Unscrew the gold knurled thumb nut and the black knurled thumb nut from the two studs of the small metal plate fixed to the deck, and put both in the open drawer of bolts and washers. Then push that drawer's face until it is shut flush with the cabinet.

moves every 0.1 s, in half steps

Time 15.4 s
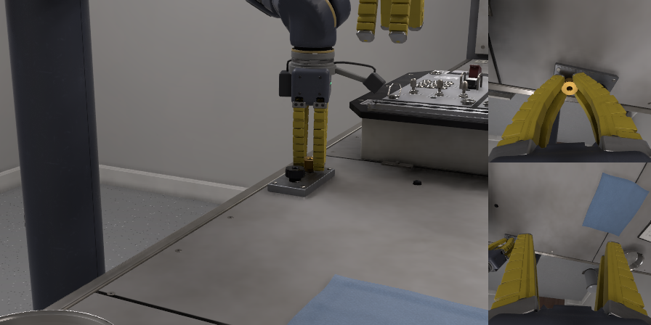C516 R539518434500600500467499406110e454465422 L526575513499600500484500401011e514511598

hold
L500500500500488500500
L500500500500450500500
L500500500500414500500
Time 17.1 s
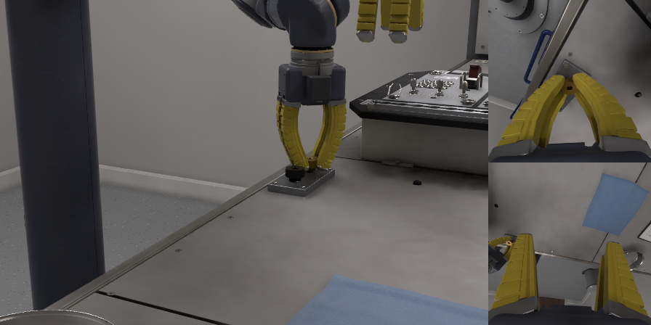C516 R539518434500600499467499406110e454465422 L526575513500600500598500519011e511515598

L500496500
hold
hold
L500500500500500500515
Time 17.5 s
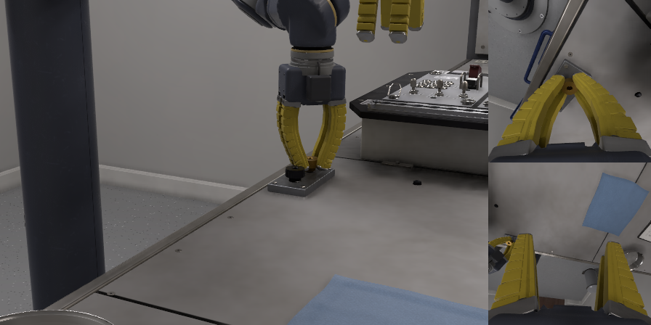C516 R539518434500600500467499406110e454465422 L526575513500600500598500518011e511515598

L500500500500500500509
hold
hold
hold
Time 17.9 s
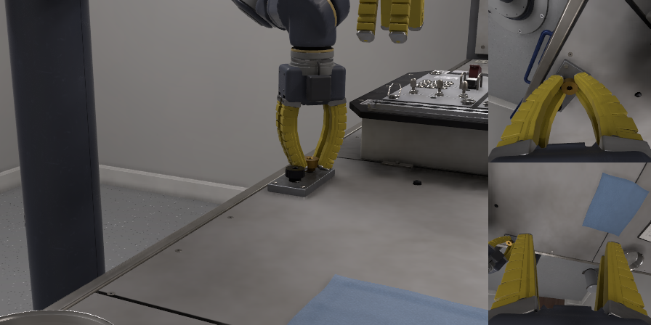C516 R539518434500600499467499406110e454465422 L526575513500600500598500518019e511515598

hold
hold
hold
L500500500500518500500
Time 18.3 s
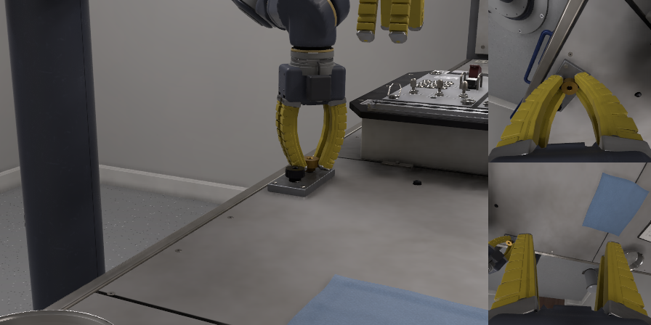C516 R539518434500600499467499406110e454465422 L526575513500600500598500518018e511515598

L500500500500558500500
L500500500500590500500
L502500500500602500500
L500500500500604500500
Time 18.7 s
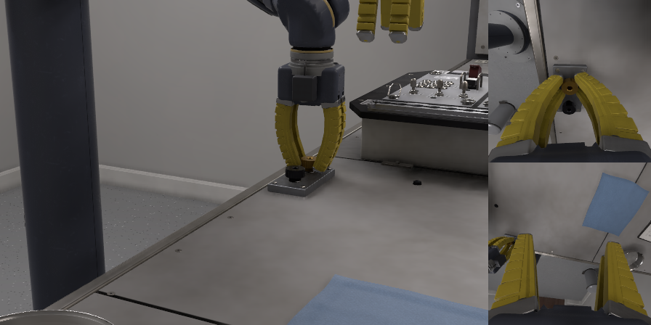C516 R539518434500600499467499406110e454465422 L526575513500600500590500457018e515510598

L500500500500604500500
L500500500500604500500
L500500500500604502500
L500498500500604502500
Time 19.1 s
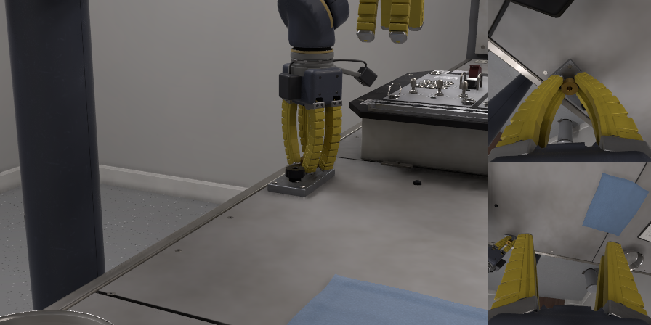C516 R539518434500600499467499406110e454465422 L526576513500600500536500407018e518503598

L500498500500604500500
L500500500500604500500
L500500500500604500500
L502500500500604500500
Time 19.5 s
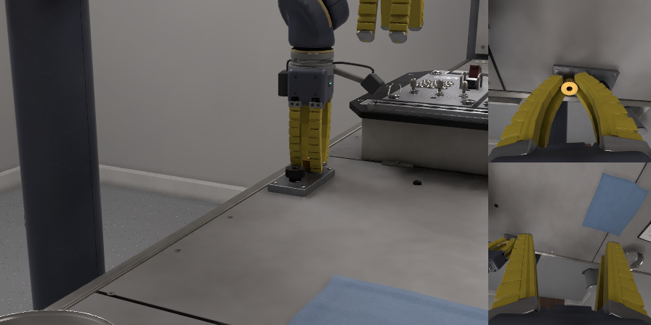C516 R539518434500600499467499406110e454465422 L526575513500600500463500407018e521496596

L500500500500604500500
L500498500500604500500
L500500500500604502500
L500500500500604502500
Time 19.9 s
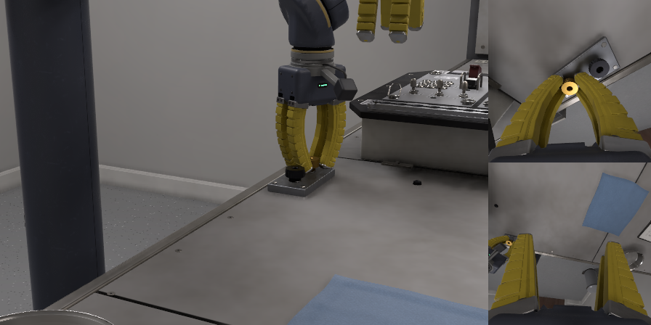C516 R539518434500600499467499406110e454465422 L526576513500600500410500457018e523490595

L500500500500578500500
L500498500500538500500
hold
L500500500
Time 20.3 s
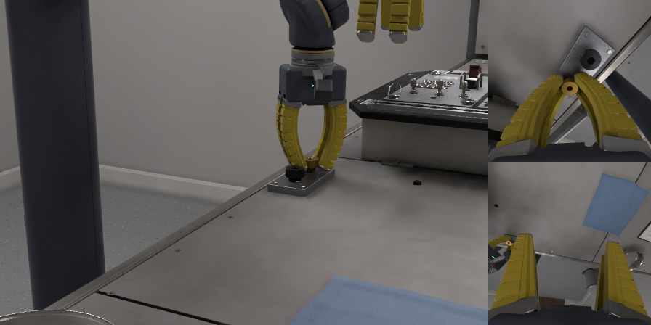C516 R539518434500600499467499406110e454465422 L526575513500600500402500482018e523488594

hold
hold
L500500500500500500481
hold
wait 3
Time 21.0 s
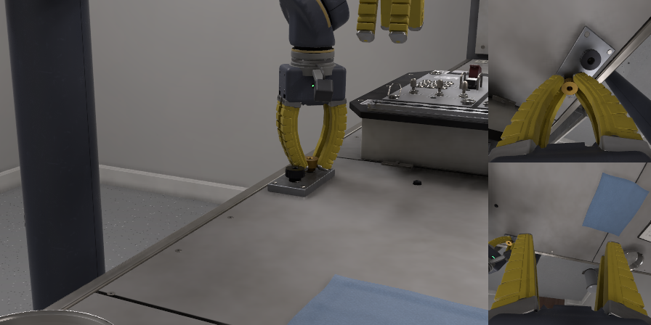C516 R539518434500600499467499406110e454465422 L526575513500600500402500482013e523488594

hold
hold
hold
hold
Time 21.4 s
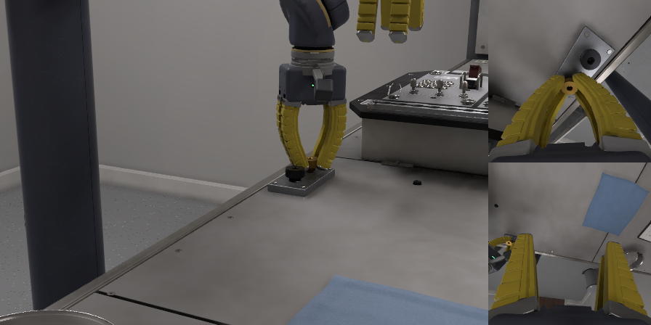C516 R539518434500600499467499406110e454465422 L526575513500600500402500482011e523488594

hold
hold
L500502500500490500500
L500502500500454500500
L500500500500418500500
